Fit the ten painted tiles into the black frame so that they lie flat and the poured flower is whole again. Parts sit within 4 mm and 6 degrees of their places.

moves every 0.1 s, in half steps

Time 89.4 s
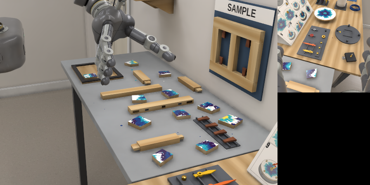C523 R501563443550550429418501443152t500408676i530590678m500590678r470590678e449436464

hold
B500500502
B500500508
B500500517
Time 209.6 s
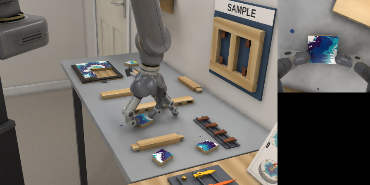C523 R506630492492599510577500564044t500464661i530612668m500531660r470614666e482472453

Rt500512493i500497502r500492505
hold
Ri500505496r500504497
Ri500507495r500510493
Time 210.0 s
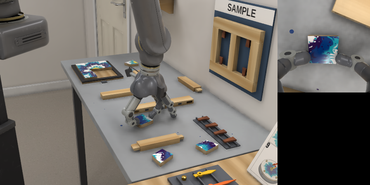C523 R506630492492599511577499564044t500464660i530609669m500531661r470607670e482472453

Ri500507495r500510493
Ri500509493r500509493
Rr500507494
Ri500505496r500506494
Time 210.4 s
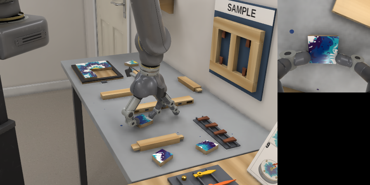C523 R506630492492599511577499564044t500464659i530619662m500531661r470620661e482472453

Ri500506495r500506494
hold
hold
hold
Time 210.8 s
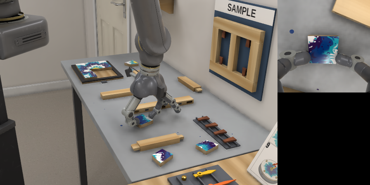C523 R506630492492599511577499564044t500464659i530624657m500531661r470625656e482472453

R499486504
R497470509
R492458525501500496500
R487454540500502494500
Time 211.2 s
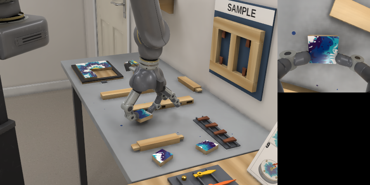C523 R505624494493599511577498564044t500464659i530625657m500531661r470626655e480467455

R483462545499504491500e483452551
R484472549498504487500e487456565
R482476549498504487500
R483480545498502487500
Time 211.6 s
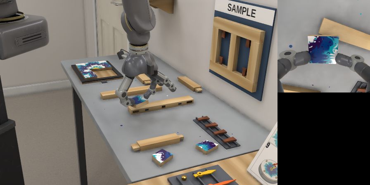C523 R502618503501599510578493562044t500464659i530625657m500531661r470626655e476457470

R487486538499502489500
R489490532501502492500
R489492526500502494500
R489492528500502494500
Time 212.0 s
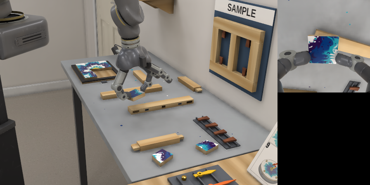C523 R499614512510599510579486560044t500464659i530625657m500531661r470626655e472450490

R488492530501504492500
R490492530501502492500
R490490537501502492500e468494578
R483490551503506491500e462494576
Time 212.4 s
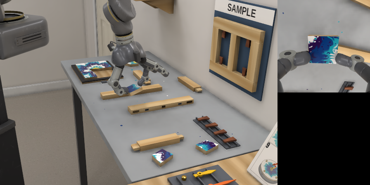C523 R497613520516598511579481558044t500464659i530625657m500531661r470626655e465448510

R479490565506506489500e456494576
R473490575506506489500e454496569
R468490591509508492500e453496567
R466492604509508497500e453498560
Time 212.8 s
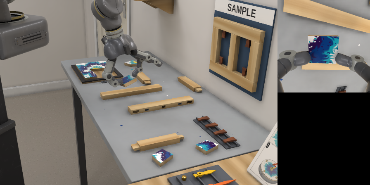C523 R491610537523596515581472552044t500464659i530625657m500531661r470626655e455447525

R466496611510508501500
R465498613510508508500
R466502611508508513500
R467506611505508516500
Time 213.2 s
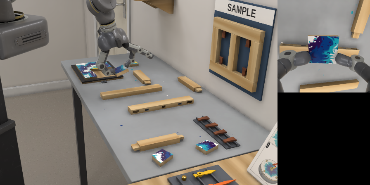C523 R483610562520596520585473544044t500464659i530625657m500531661r470626655e449448533

R467508611502508520500
R468514610499508523500
R470520604494506523500
R472526596493506521500
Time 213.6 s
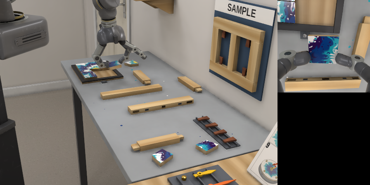C523 R476613583507598518591486540044t500464659i530625657m500531661r470626655e454455539

R477530581494504517500
R482534560496502511500
R491534535498502506500
R495528515
